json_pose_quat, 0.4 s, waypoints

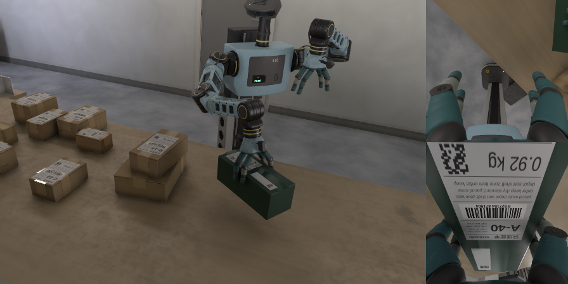R 647 -340 162, 23 5 -97, -21 98 1, 112, tips 18 -71 126, 19 63 131, -19 62 132, -19 -70 128. L 474 -22 380, 0 0 -100, 0 -100 0, 112, tips 19 66 131, 19 -66 131, -19 -66 131, -19 66 131. Camera 1486 -890 798, -80 37 -47, 39 92 5
{"right": {"position": [0.647, -0.340, 0.162], "rotation": [0.119, -0.105, 0.987, 0.015], "gripper": 0.112, "thumb": [0.018, -0.071, 0.126], "index": [0.019, 0.063, 0.131], "middle": [-0.019, 0.062, 0.132], "ring": [-0.019, -0.070, 0.128]}, "left": {"position": [0.474, -0.022, 0.380], "rotation": [0.001, -1.000, 0.000, 0.001], "gripper": 0.112, "thumb": [0.019, 0.066, 0.131], "index": [0.019, -0.066, 0.131], "middle": [-0.019, -0.066, 0.131], "ring": [-0.019, 0.066, 0.131]}}

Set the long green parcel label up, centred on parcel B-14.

{"right": {"position": [0.560, -0.410, 0.252], "rotation": [0.121, 0.073, 0.990, -0.011], "gripper": 0.104, "thumb": [0.018, -0.050, 0.133], "index": [0.019, 0.027, 0.136], "middle": [-0.019, 0.020, 0.134], "ring": [-0.019, -0.028, 0.135]}, "left": {"position": [0.473, -0.021, 0.380]}}
